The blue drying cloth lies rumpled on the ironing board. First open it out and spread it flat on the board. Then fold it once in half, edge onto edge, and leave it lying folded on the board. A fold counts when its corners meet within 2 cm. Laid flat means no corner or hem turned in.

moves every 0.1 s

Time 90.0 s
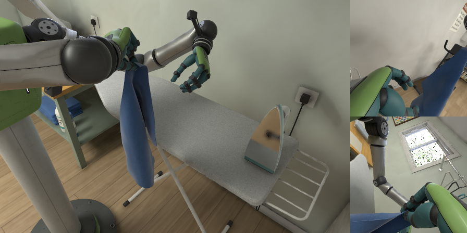C539 R473573386540574553466458584000t514543624i523548625m506548625r490543556l478542551e382549326 L503603413427553457450501586042t515481624i524425626m506425626r490460566l479461560e461625485

R500501500500495500500 L522517482499510504500
R500500501500497500500 L516512488499506502500
R500500500500498500500 L510508492499504501500
L504504496500502501500
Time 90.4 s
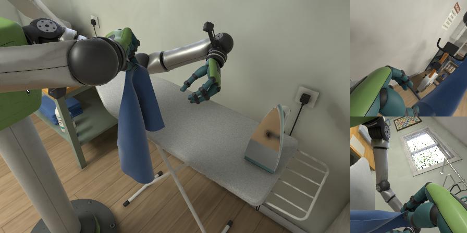C539 R472573386538574555462458582000t514543624i523548625m506548625r490543556l478542551e385551328 L509608408421550464458501591042t515481624i524425626m506425626r490460566l479461560e465619474

hold
hold
hold
hold
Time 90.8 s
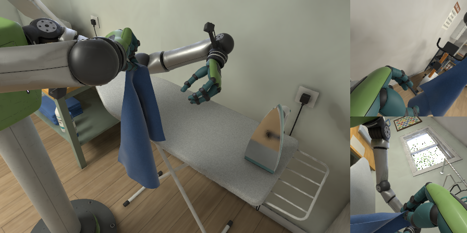C539 R473573386538574555462458582000t514543624i523548625m506548625r490543556l478542551e385551328 L509608408421550464458500591042t515481624i524425626m506425626r490460566l479461560e465619473

hold
hold
hold
hold
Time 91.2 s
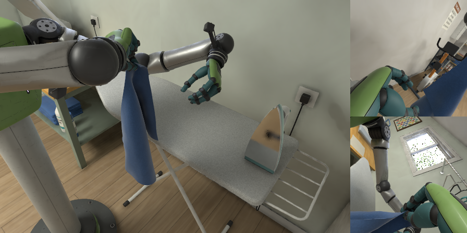C539 R472573386538574555463458582000t514543624i523548625m506548625r490543556l478542551e385551328 L509608408421550464458500591042t515481624i524425626m506425626r490460566l479461560e465619473

hold
hold
hold
hold
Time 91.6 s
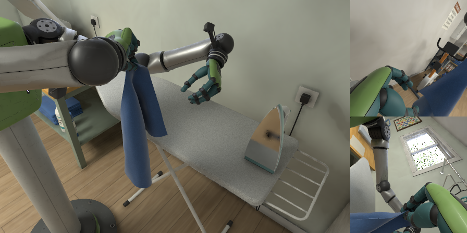C539 R472573386538574555463458582000t514543624i523548625m506548625r490543556l478542551e385551328 L509608408421550464458500591042t515481624i524425626m506425626r490460566l479461560e465619473

hold
hold
hold
hold
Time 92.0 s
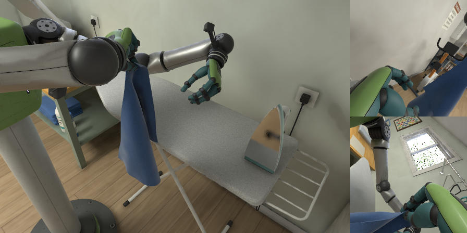C539 R472573386538574555463458582000t514543624i523548625m506548625r490543556l478542551e385551328 L509608408421550464458500591042t515481624i524425626m506425626r490460566l479461560e465619473

hold
hold
hold
hold
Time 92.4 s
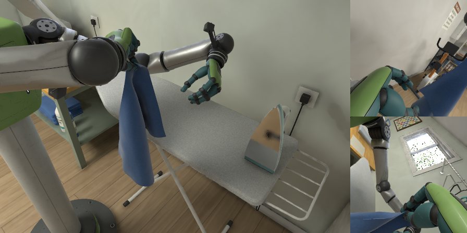C539 R472573386538574555463458582000t514543624i523548625m506548625r490543556l478542551e385551328 L509608408421550464458500591042t515481624i524425626m506425626r490460566l479461560e465619473

hold
hold
hold
hold
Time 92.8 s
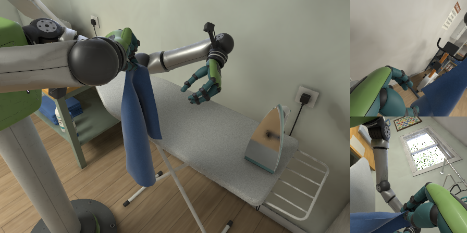C539 R472573386538574555463458582000t514543624i523548625m506548625r490543556l478542551e385551328 L509608408421550464458500591042t515481624i524425626m506425626r490460566l479461560e465619473

hold
hold
hold
hold
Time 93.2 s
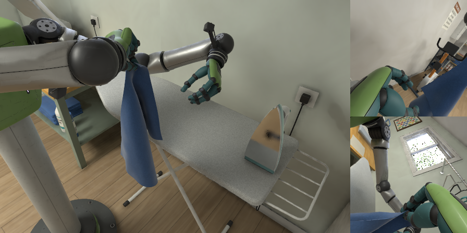C539 R472573386538574555463458582000t514543624i523548625m506548625r490543556l478542551e385551328 L509608408421550464458500591042t515481624i524425626m506425626r490460566l479461560e465619473

hold
hold
hold
hold
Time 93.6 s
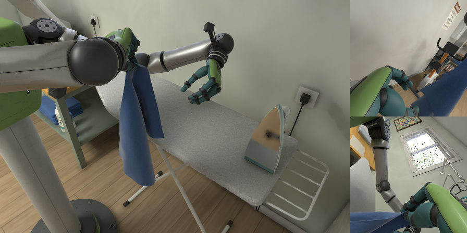C539 R472573386538574555463458582000t514543624i523548625m506548625r490543556l478542551e385551328 L509608408421550464458500591042t515481624i524425626m506425626r490460566l479461560e465619473

hold
hold
hold
hold
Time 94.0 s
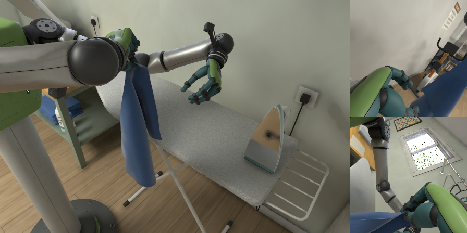C539 R472573386538574555463458582000t514543624i523548625m506548625r490543556l478542551e385551328 L509608408421550464458500591042t515481624i524425626m506425626r490460566l479461560e465619473

hold
hold
hold
hold
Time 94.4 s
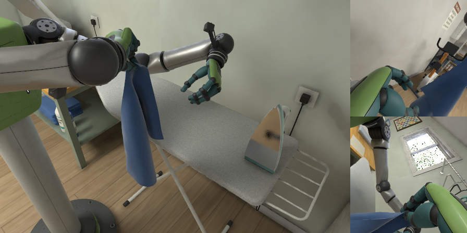C539 R472573386538574555463458582000t514543624i523548625m506548625r490543556l478542551e385551328 L509608408421550464458500591042t515481624i524425626m506425626r490460566l479461560e465619473

hold
hold
hold
hold
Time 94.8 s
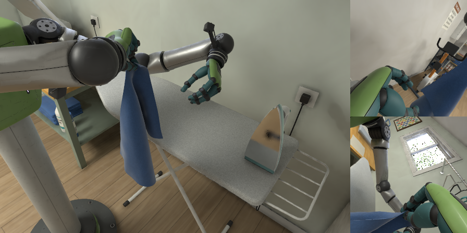C539 R472573386538574555463458582000t514543624i523548625m506548625r490543556l478542551e385551328 L509608408421550464458500591042t515481624i524425626m506425626r490460566l479461560e465619473

hold
hold
hold
hold
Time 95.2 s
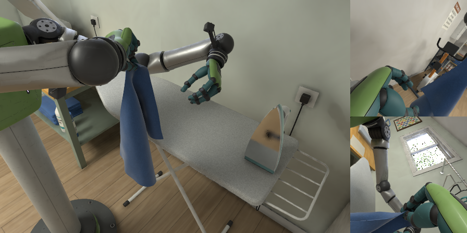C539 R472573386538574555463458582000t514543624i523548625m506548625r490543556l478542551e385551328 L509608408421550464458500591042t515481624i524425626m506425626r490460566l479461560e465619473

hold
hold
hold
hold
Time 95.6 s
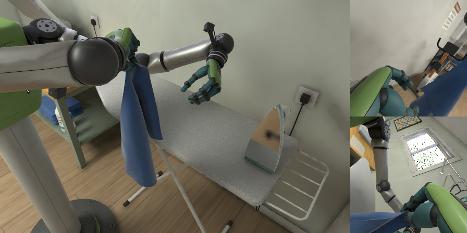C539 R472573386538574555463458582000t514543624i523548625m506548625r490543556l478542551e385551328 L509608408421550464458500591042t515481624i524425626m506425626r490460566l479461560e465619473

hold
hold
hold
hold
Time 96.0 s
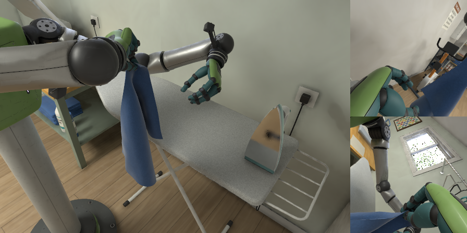C539 R472573386538574555463458582000t514543624i523548625m506548625r490543556l478542551e385551328 L509608408421550464458500591042t515481624i524425626m506425626r490460566l479461560e465619473

hold
hold
hold
hold
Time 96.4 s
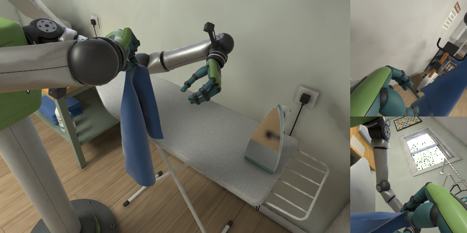C539 R472573386538574555463458582000t514543624i523548625m506548625r490543556l478542551e385551328 L509608408421550464458500591042t515481624i524425626m506425626r490460566l479461560e465619473

hold
hold
hold
hold
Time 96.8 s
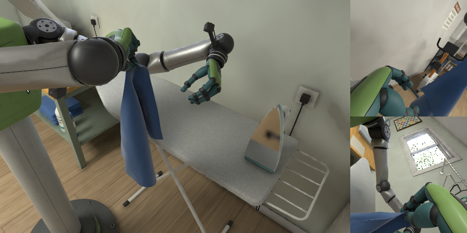C539 R472573386538574555463458583000t514543624i523548625m506548625r490543556l478542551e385551328 L509608408421550464458500591042t515481624i524425626m506425626r490460566l479461560e465619473

hold
hold
L498502495500503500500t500499500i500501500m500501500
L495505488500506500500
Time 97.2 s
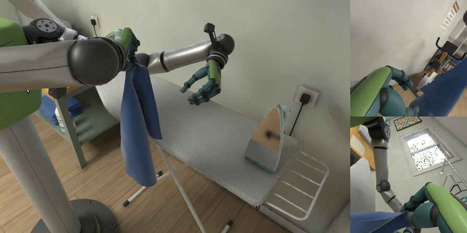C539 R472573386538574555463458583000t514543624i523548625m506548625r490543556l478542551e385551328 L508609407420550466461500592041t515481624i524425626m506425626r490460566l479461560e465619473

L491508478500511500500t500495499i500503499m500503499r500500499l500499499
L488510470500515500500t500498500i500502500m500502500r500500501l500499500
L487512466500517500500t500497500i500502500m500502500r500499500
L485513465500517500500t500500501i500500501r500500501l501500501
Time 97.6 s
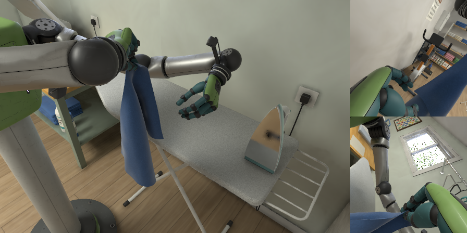C539 R472573386537575555463458583000t514543624i523548625m506548625r490543556l478542551e385551328 L503613395415550485482500598035t515478624i524428625m506428625r490459566l478460559e467614460

L484513466500517500500
L483513470500515499500t500501500
L482513478500511499500
L480513487501507500500i500500499
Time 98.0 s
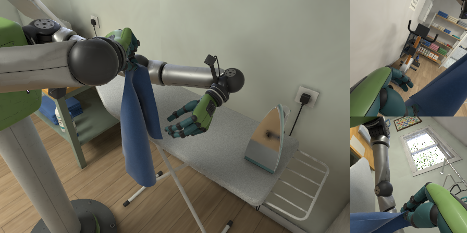C539 R472573386538574555463458583000t514543624i523548625m506548625r490543556l478542551e385551328 L495619384413550502502500600036t515479624i524427626m506428625r490460566l479461560e465607444

L481513495e495530510
L481512499e495532519
L485509501e497524518
L489506501e498514513
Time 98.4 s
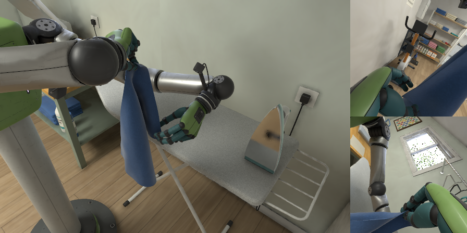C539 R472573386538574555463458582000t514543624i523548625m506548625r490543556l478542551e385551328 L487624383414550504504499600036t515479624i524427625m506428625r490460566l479461560e463618450

L495503500500500500500
L499501500
hold
hold
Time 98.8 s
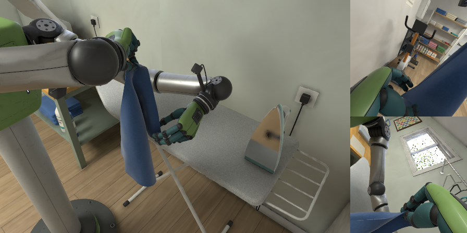C539 R472573386538574555463458582000t514543624i523548625m506548625r490543556l478542551e385551328 L486624383414550504504500600036t515479624i524427625m506428625r490460566l479461560e463620451

hold
hold
hold
Lt500497500i500502500m500504500
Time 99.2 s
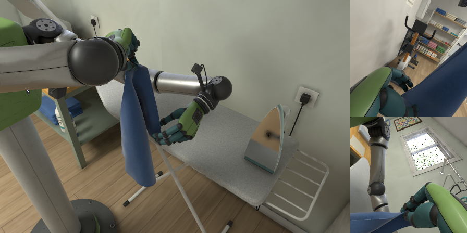C539 R472573386538574555463458583000t514543624i523548625m506548625r490543556l478542551e385551328 L486624383414550504504500600036t515479624i524428625m506428625r490460566l479461560e463620451

Lt500495500i500504500m500505500
Li500504500m500505500
Lt500496500i500504500m500505500
Lt500496500i500504500m500505500
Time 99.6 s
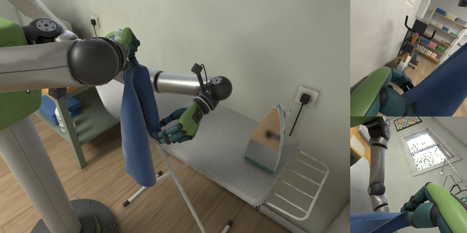C539 R472573386538574555463458583000t514543624i523548625m506548625r490543556l478542551e385551328 L486624383414550504504500600024t515473624i524433625m506435625r490460566l479461560e463620451

Lt500496500i500504500m500505500
Lt500496500i500504500m500505500
Lt500496500i500504500m500505500
Lt500496500i500504500m500505500
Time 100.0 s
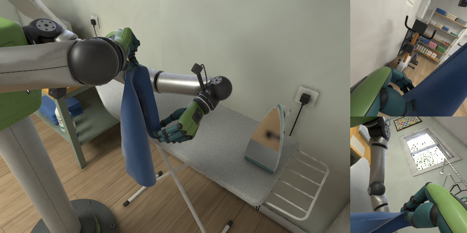C539 R472573386538574555463458582000t514543624i523548625m506548625r490543556l478542551e385551328 L486624383414550504504500600013t515468624i524438625m506441626r490460566l479461560e463620451

Lt500496500i500504500m500506500
Lt500496500i500504500m500506500
Lt500496500i500504500m500506500
Lt500495500i500505500
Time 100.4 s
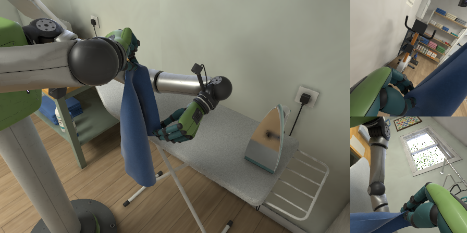C539 R472573386538574555463458582000t514543624i523548625m506548625r490543556l478542551e385551328 L486624383414550504504500600002t515463624i524443625m506449626r490460566l479461560e463620451

Lt500495500i500505500m500506499
Lt500495500i500505500
Lt500493500i500506500
Lt500497499i499507499
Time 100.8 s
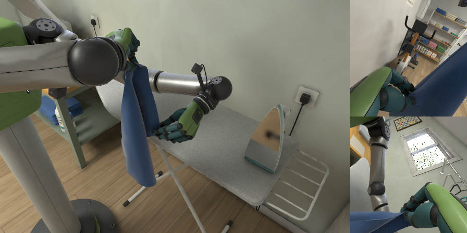C539 R472573386538574555463458583000t514543624i523548625m506548625r490543556l478542551e385551328 L486624383414550504504500600000t515463626i525446627m507449627r490460566l479461560e463620451

Lt500494498i499505498
Lt501481493i497509496m498510495r500500498l500500498
Lt503469488i496512495m498515492r500500497
Lt504462482i495514493m498518489r500500497l500500497
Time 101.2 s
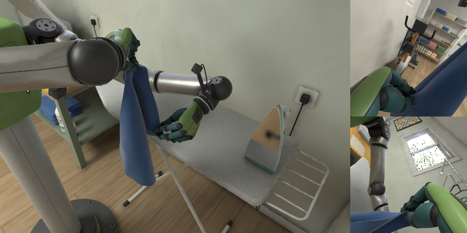C539 R472573386538574555463458583000t514543624i523548625m506548625r490543556l478542551e385551328 L486624383414550504504500600000t514463626i524451625m505452626r490460564l479461558e463620451

Lr500500497
Lr500500497l501500498
Li494511495r500500497l501499498
R500499500 Lr500500497l501499498
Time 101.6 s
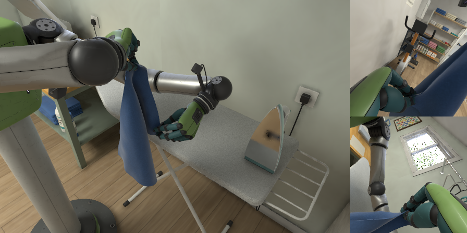C539 R472574386537575555463458583000t514543624i523548625m506548625r490543556l478542551e385551328 L486624383414550504504500600000t511462625i520451625m506452626r490460561l479460555e463620451

Li496513494r500500497l500500498
Li501515493l500500498
R500499501501500499500 L500500502500500499500r500499498l500500498
R499499503 L501499505500499498500l500499498
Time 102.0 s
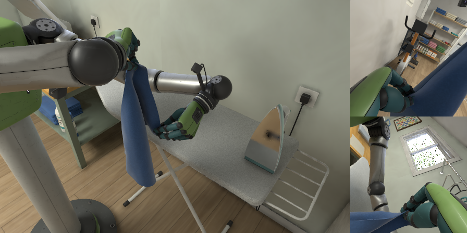C539 R473573386538574556462457582000t514543624i523548625m506548625r490543556l478542551e385551328 L486624384414551503504500600000t511461625i522450625m506452626r491460558l479460553e463620452

R499499506501501499500 L503496511501498497500r499499498e503499517
R498498510501503499500 L504494517502497495500r499499499l500499499e505496526
R498497513502504498500 L505491522503496493500e506494533
R497497517503504498500 L505489528504495491500r500498499e504494536
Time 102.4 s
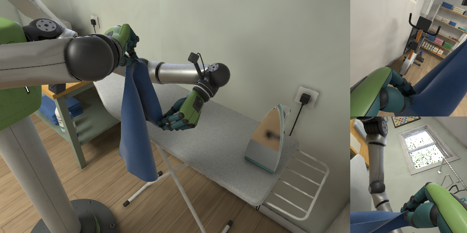C539 R472572391542572556465456583000t514543624i523548625m506548625r490543556l478542551e383549326 L488621392419558501499496600000t511461625i522450625m506452626r490458557l478459551e465619462

R497497521504505497500 L507487534504495490500e502494538
R496497524504506497500 L508485539504494488500e501492541
R496496525504507496500 L508482543505493487500e500484547
R496497527504507496500 L508481545506493487500e498482547
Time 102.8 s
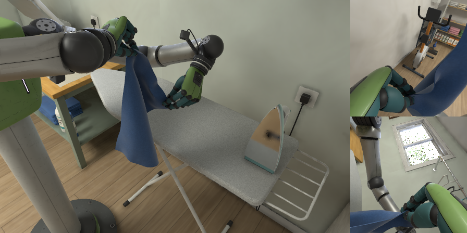C539 R471571402551566555471453583000t514543624i524549625m506548625r490543556l478542551e380547324 L492615409431572499488490599000t512461625i522450625m506452626r490457556l478458551e466614480

R496498527505507496500 L509481546506493486500e495483543
R496497526505506497500 L508481545506493486500
R496498525504507497500 L508481545506493487500
R496499526504507496500 L508480545505493487500
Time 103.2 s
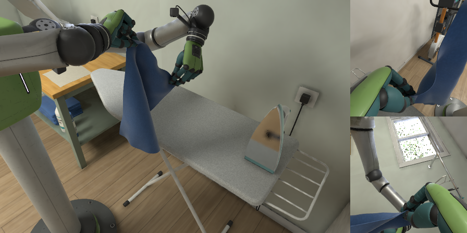C539 R470570413560560554477449583000t514543624i524549625m506548625r490543556l478542551e378547323 L496607429447585499475485596000t512461625i522451625m506452626r490457556l478458551e463607498

R496500526505506496500 L507480544505493487500
R497502526505506497500 L507479545506493487500
R497502527504507497500 L505478545506493487500
R496502527504507496500 L504478544506493487500
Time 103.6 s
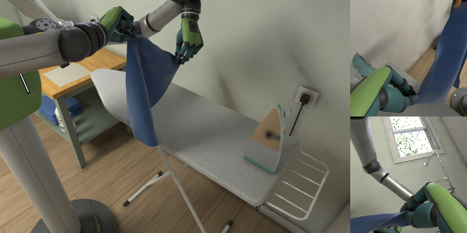C539 R469570425568553551482445581000t514543624i524549625m506548625r490543556l478542551e381551322 L500598449466594501461484591000t512461625i522450625m506452626r490457556l478458551e458601511

R496503527505507496500 L503477543506493486500
R497504526505507496500 L502478542506493486500
R497505528505507496500 L500477542507492486500
R496505528504508496500 L499478541507492486500
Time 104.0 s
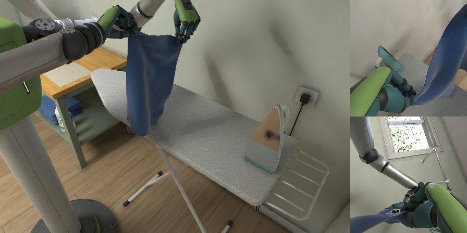C539 R468572437576546547487440579000t514543624i524549625m506547624r490543556l478542551e388563324 L501589467486599508448486584000t512461625i522450625m506452626r490457556l478458551e451594523

R496507528505508496500 L498479541506493485500
R497507529505508496500 L497479541506493485500
R497507528505507496500 L497482538506492486500
R497508527505507496500 L497484536506492486500
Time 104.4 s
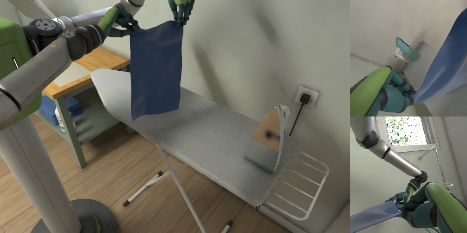C539 R466575450583538541492435575000t514543624i524549625m506547624r490543556l478542551e397581331 L501580485506598516436492576000t512461625i522450625m506452626r490457556l478458551e440589534

R497508526504507496500e515530525 L496486533506493487500
R497507523504506497500e511517523 L497487530505494488500
R498506519503505498500e508512519 L498490524504495490500
R499505515502504498500e507510517 L498493519503496492500
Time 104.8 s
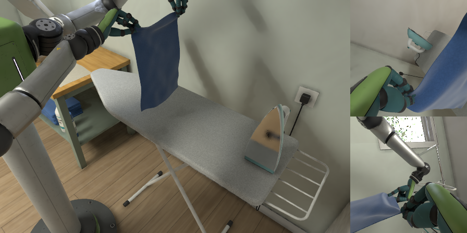C539 R466577459588532536496431573000t515543624i524549625m506547624r490543556l478542551e402591341 L501575497521595524429498570000t512460625i522450625m506452626r490457556l478458551e427582544

R499504512502504498500e505506513 L498494515503497493500
R499503507e503502508 L499496511502497495500
R499502503e501499503 L500498506
R499501501500501500500e500498501
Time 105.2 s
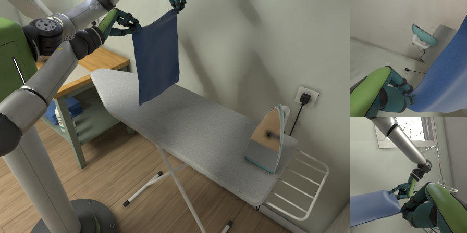C539 R465578462589530534496430571000t515543624i524549625m506548625r490543556l478542551e404592345 L500573501525593527427500568000t512460625i522450625m506452626r490457556l478458551e420579547

Re500498500
R500501499500500500500 L501500501
hold
R500500498
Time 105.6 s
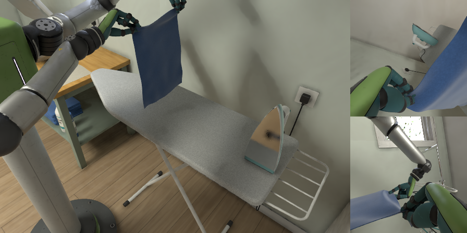C539 R465578463589530534496430571000t515543624i524549625m506548625r490543556l478542551e404593345 L500573501525593527427500568000t512460625i522450625m506452626r490457556l478458551e420579547

hold
hold
hold
hold
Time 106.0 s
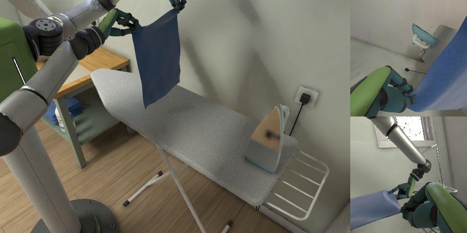C539 R465578463589530534496430571000t515543624i524549625m506548625r490543556l478542551e404593345 L500573501525593527427500568000t512460625i522450625m506452626r490457556l478458551e420579547

hold
hold
hold
hold
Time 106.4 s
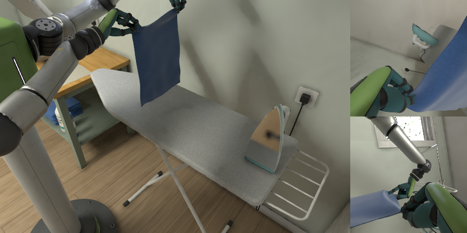C539 R465578463589530534496430571000t515543624i524549625m506548625r490543556l478542551e404593345 L500573501525593527427500568000t512460625i522450625m506452626r490457556l478458551e420579547

hold
hold
hold
hold
